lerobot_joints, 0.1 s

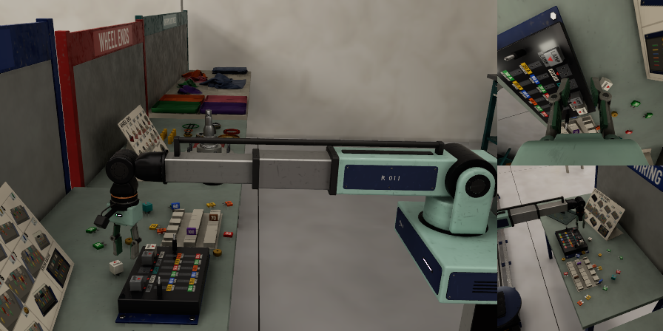R joints 0 90 161 189 0 -88 -71, 867 6 973, 3 0 -100, 95 -31 3, 37. Torso joints 710. Base. Camera 556 1092 1578, 0 -95 -32, -100 -1 2
{"j1.pos": -0.4, "j2.pos": 90.0, "j3.pos": 161.5, "j4.pos": 188.7, "j5.pos": -0.1, "j6.pos": -88.2, "j7.pos": -71.5, "grip.pos": 38, "t1.pos": 709.8, "forward.pos": 0.0, "left.pos": 0.0, "turn_left.pos": 0.0}

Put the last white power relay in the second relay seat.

{"j1.pos": 4.1, "j2.pos": 88.6, "j3.pos": 186.5, "j4.pos": 213.3, "j5.pos": 0.0, "j6.pos": -87.1, "j7.pos": -53.0, "grip.pos": 44, "t1.pos": 709.7, "forward.pos": 0.0, "left.pos": 0.0, "turn_left.pos": 0.0}
